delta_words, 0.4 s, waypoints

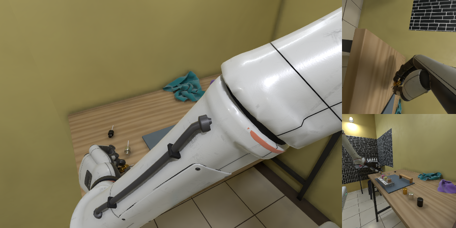R -154 471 391, 31 57 76, -92 0 38, 11, tips 21 48 176, 34 81 178, 9 79 178, -14 61 80, -31 59 72. Camera 513, -2 58 82, 100 3 0

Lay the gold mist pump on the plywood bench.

R down 4 close 11t501505499i499494498m500498499r500500502l501499501
